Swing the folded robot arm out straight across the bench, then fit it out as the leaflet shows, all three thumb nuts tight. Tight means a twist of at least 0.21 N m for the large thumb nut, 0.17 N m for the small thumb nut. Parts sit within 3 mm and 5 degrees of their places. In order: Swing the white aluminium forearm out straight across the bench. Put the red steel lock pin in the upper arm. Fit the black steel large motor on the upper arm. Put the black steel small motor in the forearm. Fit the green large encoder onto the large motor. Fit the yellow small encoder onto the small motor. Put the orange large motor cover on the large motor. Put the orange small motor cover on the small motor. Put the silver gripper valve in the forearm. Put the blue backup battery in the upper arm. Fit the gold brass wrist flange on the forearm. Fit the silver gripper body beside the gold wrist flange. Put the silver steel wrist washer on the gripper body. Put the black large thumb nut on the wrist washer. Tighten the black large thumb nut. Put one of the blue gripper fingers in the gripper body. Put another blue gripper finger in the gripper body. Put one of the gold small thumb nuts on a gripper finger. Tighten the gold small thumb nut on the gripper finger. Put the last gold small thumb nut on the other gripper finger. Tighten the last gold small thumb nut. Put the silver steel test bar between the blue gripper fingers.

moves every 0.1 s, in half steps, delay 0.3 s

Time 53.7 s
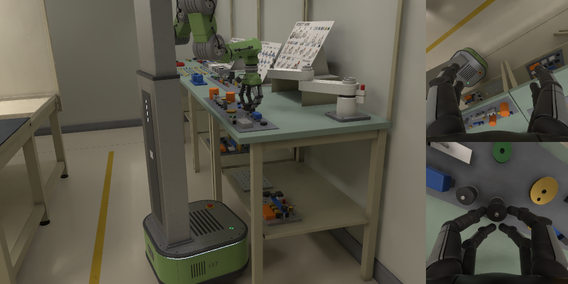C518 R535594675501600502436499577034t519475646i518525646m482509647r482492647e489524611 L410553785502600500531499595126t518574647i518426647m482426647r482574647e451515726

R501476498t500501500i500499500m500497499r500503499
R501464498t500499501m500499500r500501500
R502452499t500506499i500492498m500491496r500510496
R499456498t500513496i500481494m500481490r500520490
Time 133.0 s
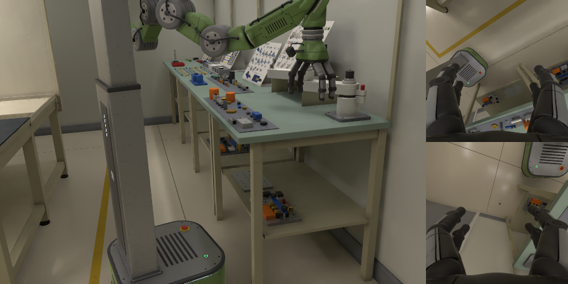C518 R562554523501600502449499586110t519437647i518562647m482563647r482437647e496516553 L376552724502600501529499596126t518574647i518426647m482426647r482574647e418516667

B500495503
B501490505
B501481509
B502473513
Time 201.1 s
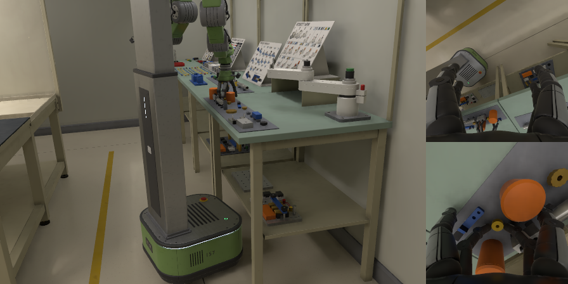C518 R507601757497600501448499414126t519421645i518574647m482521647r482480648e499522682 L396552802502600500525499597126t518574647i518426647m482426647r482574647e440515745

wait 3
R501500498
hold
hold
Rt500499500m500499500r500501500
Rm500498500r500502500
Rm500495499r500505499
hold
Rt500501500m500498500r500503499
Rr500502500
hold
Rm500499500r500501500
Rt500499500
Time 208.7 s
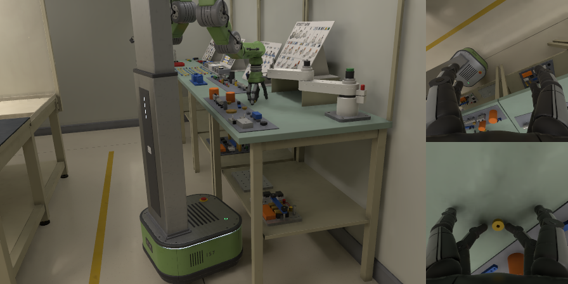C518 R546601737498600501443499418126t519421645i518574647m482521647r482474648e509524672 L396552802502600500525499597126t518574647i518426647m482426647r482574647e440515745

R485478506r500501499
R471488516r500498499
R464496521
R466496520r500497500
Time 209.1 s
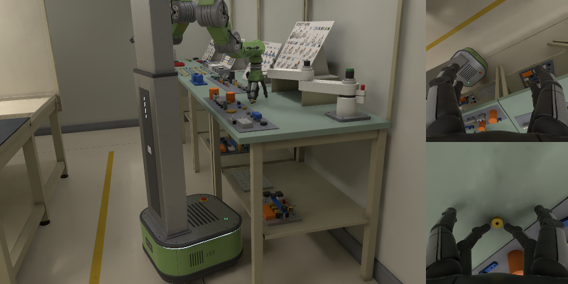C518 R544598738498600501443499418126t519421645i518574647m482520647r482480647e509523671 L396552802501600500525499597126t518574647i518426647m482426647r482574647e440515745

R480496510
Rr500498500
R499500498
hold
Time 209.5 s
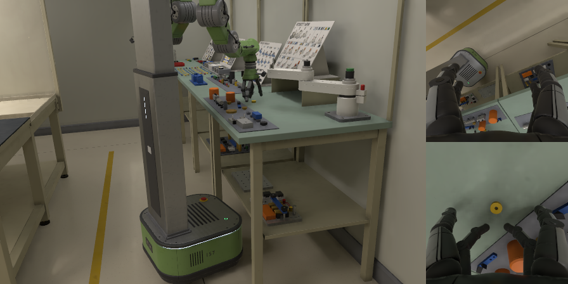C518 R538598742498600500443499418126t519420645i518574647m482520647r482477647e507523673 L396552802502600500525499597126t518574647i518426647m482426647r482574647e440515745

hold
R499498498m500508502r500493502
Rt500502501m500525504r500477504
Rt500504502m500538502r500461502
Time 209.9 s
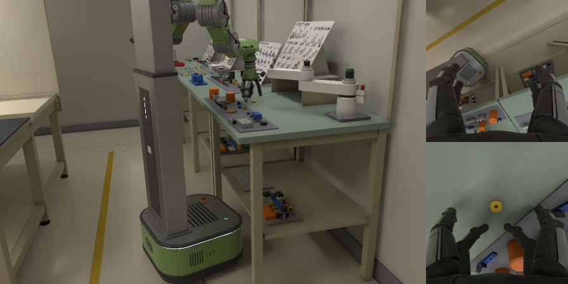C518 R538598742498600500443499418126t519421645i518574647m482520647r482476647e507523673 L396552802501600500525499597126t518574647i518426647m482426647r482574647e440515745

Rm500545497r500459498
Rm500533495r500470496
Rt500501500
hold
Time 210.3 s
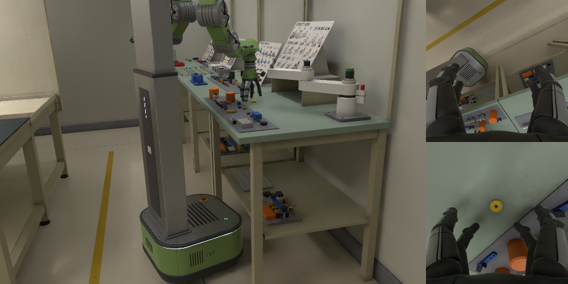C518 R538598742498600500443499418126t519424646i518574647m482555651r482442650e507523673 L396552802502600500525499597126t518574647i518426647m482426647r482574647e440515745

Rt500501500
Rt500504500i500497500m500497500r500502500
Rt500510500i500491500m500491500r500508500
Rt500512500i500489500m500488500r500511500
Rt500511500i500489500m500489500r500510500
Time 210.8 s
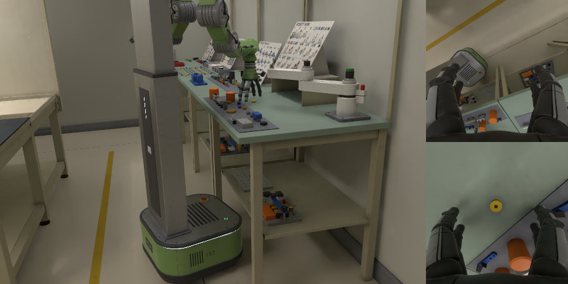C518 R538598742498600500443499418126t519426647i518573647m482573647r482427647e507523673 L396552802502600500525499597126t518574647i518426647m482426647r482574647e440515745

Rt500508500i500489500m500489500r500510500
Rt500506500i500489500m500489500r500510500
Rt500505500i500489500m500489500r500510500
Rt500506500i500489500m500489500r500510500
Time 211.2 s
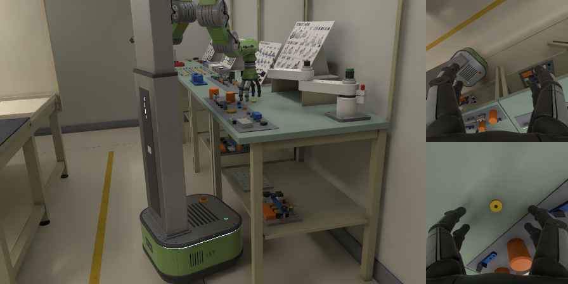C518 R538598742498600500443499418104t518440647i518560647m482559647r482439647e507523673 L396552802502600500525499597126t518574647i518426647m482426647r482574647e440515745

Rt500507500i500489498m500488495r500510500
Rt500508500i500489493m500488491r500510496
Rt500508500i500488488m500488486r500510492
Rt500508497i500488486m500489488r500512486
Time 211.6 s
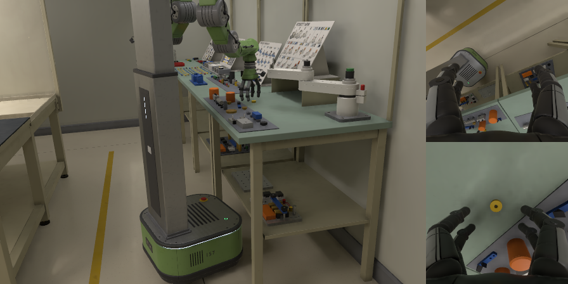C518 R538598742498600500443499418083t518447647i518547647m482545646r482451647e507523673 L396552802502600500525499597126t518574647i518426647m482426647r482574647e440515745

Rt500508493i500489489m500490492r500511486
Rt500509491i500491495m500497497r500511491
Rt500510487i500498498m500497499r500505496
Rt500511490i500497500m500497500r500503499
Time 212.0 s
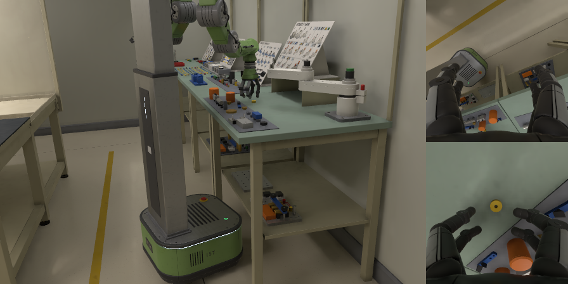C518 R538598742498600500443499418057t518458644i518531632m482530632r482467635e507523673 L396552802502600500525499597126t518574647i518426647m482426647r482574647e440515745

Rt500509493r500503500
Rt500507498r500503500
Rt500497503i500495499m500495499r500505499
Rt500502500i500499500m500499500r500501500
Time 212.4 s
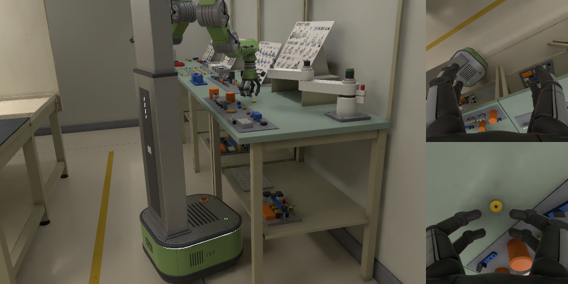C518 R538598742498600500443499418040t518471631i518526631m482526631r482472631e507523673 L396552802502600500525499597126t518574647i518426647m482426647r482574647e440515745

Rt500502499
hold
Rm500501500
hold
hold
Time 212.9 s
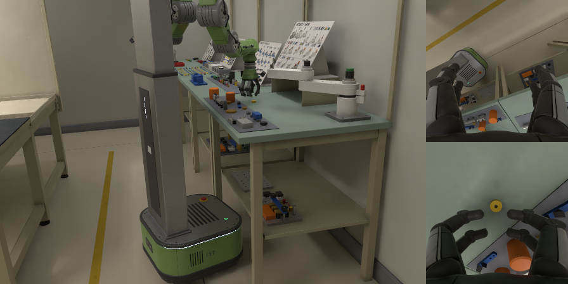C518 R538598742498600500443499418034t518474631i518524631m482524631r482475631e507523673 L396552802502600500525499597126t518574647i518426647m482426647r482574647e440515745

R501516498
R502532499
R502534499
R500526500
R499520496
